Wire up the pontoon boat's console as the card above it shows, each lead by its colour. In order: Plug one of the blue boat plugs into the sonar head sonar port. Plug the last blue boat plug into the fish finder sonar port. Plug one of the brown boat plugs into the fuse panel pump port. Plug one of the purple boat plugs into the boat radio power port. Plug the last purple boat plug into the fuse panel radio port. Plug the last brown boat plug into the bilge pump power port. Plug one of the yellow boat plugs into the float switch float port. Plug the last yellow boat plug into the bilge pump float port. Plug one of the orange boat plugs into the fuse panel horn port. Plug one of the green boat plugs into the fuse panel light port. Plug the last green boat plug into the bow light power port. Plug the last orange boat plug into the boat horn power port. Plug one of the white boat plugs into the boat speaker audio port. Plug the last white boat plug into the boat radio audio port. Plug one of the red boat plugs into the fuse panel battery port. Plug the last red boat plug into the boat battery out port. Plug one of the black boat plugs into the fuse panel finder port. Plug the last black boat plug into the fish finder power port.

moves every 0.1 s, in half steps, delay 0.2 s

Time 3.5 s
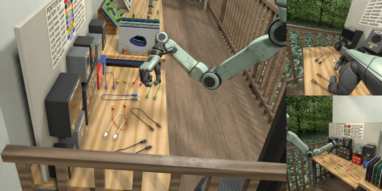C532 R522691572518593467427490433011t522535629i523577630m508552589r486548579e598674572

R500460500e500460500
R499460498e500460500
R499462498e500460500
R500470500e502462499
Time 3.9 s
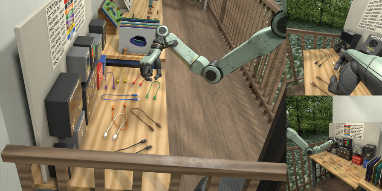C532 R522681572518593467427490433010t522535629i524577630m508552590r486548579e598665572

R500482500e504472499
hold
hold
R500500500
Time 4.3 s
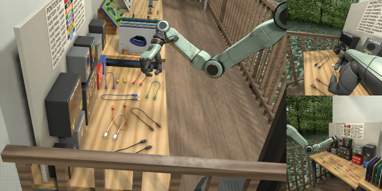C532 R522676572518593467427490433010t522535629i524577630m508552590r486548579e599657572

hold
hold
B503500499
B511500494
B522500488
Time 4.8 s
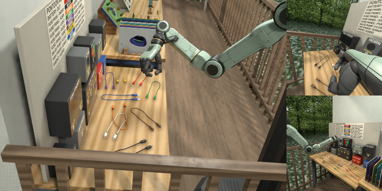C532 R522676572518593467427490433010t522535629i524577630m508552590r486548579e599657571

B533499482
B542499477
R497502503 B549499475
B553499473
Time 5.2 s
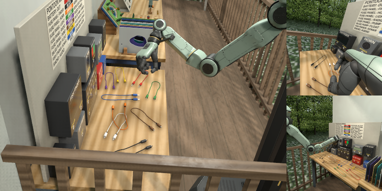C532 R514676578516593467424490435010t522535629i524577630m508552590r486548579e591657575

B555499471
B554499471
B550499472
B544499476
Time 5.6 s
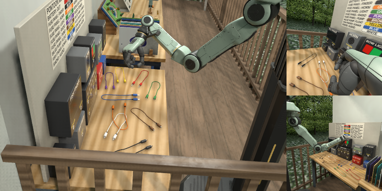C532 R495676593514593465419490442010t522535629i524577630m508552590r486548579e571657584

B536499481
R503498496 B526499487
B514500493
hold
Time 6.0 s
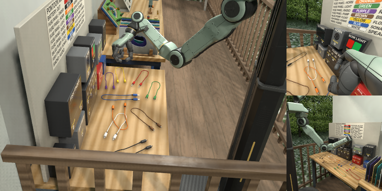C532 R480676609511593464415490448010t522535629i524577630m508552590r486548579e555656593

hold
hold
hold
hold
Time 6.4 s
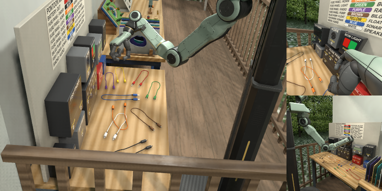C532 R477676611511593464415490449010t522535629i524577630m508552590r486548579e553656595

hold
hold
hold
hold
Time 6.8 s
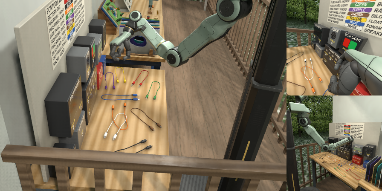C532 R477676611511593464415490449010t522535629i524577630m508552590r486548579e553657595

hold
R507532505507486505500
R515562510513470511500
R519580512519460512500
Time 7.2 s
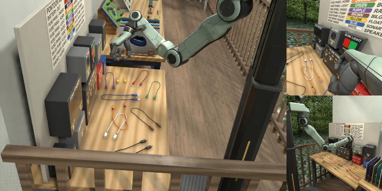C532 R477676611510593464415490449010t522535629i524577630m508552590r486548579e553657595

R519588517523454512500
R516590516523452508500
R514584513521450504500
R513576511514448501500
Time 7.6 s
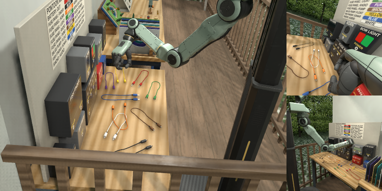C532 R481693615510597480434492426010t522535629i524577630m508552590r486548579e553657594

R512568509508448498500
R510554506504456495500
R507540505500466496500
R506534503497470495500
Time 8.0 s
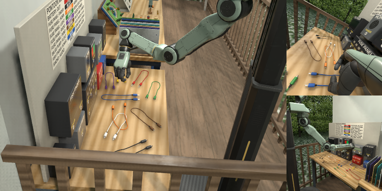C532 R485711618514599495468499405010t522535629i524577630m508552590r486548579e546652596

R507538501500472496500
R507546501502474499500
R505544501502478503500
R503528501502486503500
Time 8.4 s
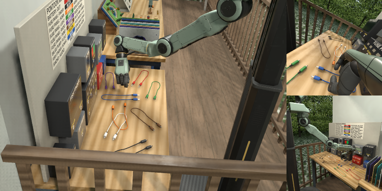C532 R487721619519598498492499400010t522535629i524577630m508552590r486548579e538643599

R502512499501494502500
R500504500
hold
hold
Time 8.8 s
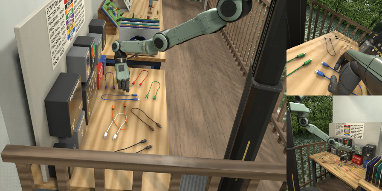C532 R488727619518598500504499400010t522535629i524577630m508552590r486548579e534638601

hold
R520514503
R540526502500498500500
R549532502
